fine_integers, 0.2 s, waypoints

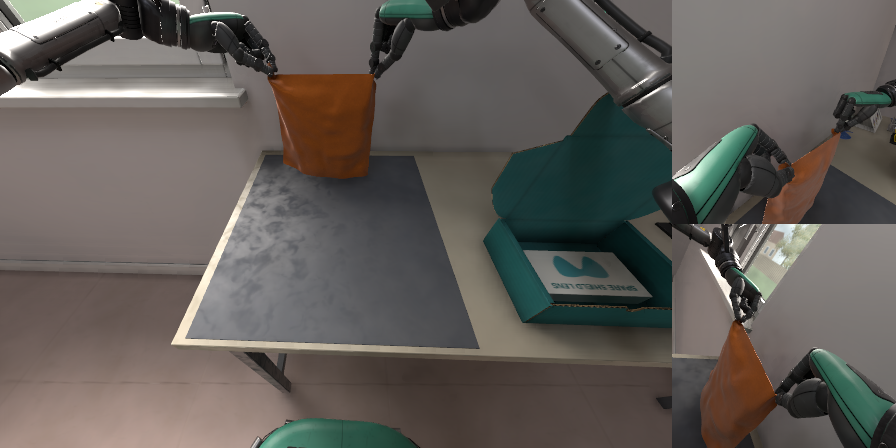R 716 -40 261, 30 30 -91, 63 65 42, 0, tips 13 42 124, 17 49 125, 6 45 63, -11 43 56, -22 42 51. L 714 167 263, -12 -72 -69, -88 40 -26, 0, tips 17 -42 123, 17 -54 124, 7 -45 63, -10 -43 56, -22 -42 51. Base. Head 3 34. Camera 190 5 395, 67 5 -74, 6 -100 -1
71560,-3961,26099,10928,27031,6022,0,1259,4161,12437,1696,4927,12500,619,4484,6264,-1052,4258,5575,-2205,4200,5088,71351,16710,26256,12363,-21723,8309,0,1700,-4175,12306,1675,-5423,12424,651,-4479,6260,-1040,-4260,5612,-2203,-4194,5108,0,0,0,583,5939

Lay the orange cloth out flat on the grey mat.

70355,-4051,24423,10917,27042,6019,0,1994,7735,10441,2474,1509,10338,620,4465,6273,-1028,4240,5584,-2131,4116,5159,70350,16686,24620,12363,-21709,8323,0,2012,-7238,10674,2255,-2432,10700,647,-4484,6258,-972,-4259,5607,-2149,-4149,5141,10,-3,1,600,5935
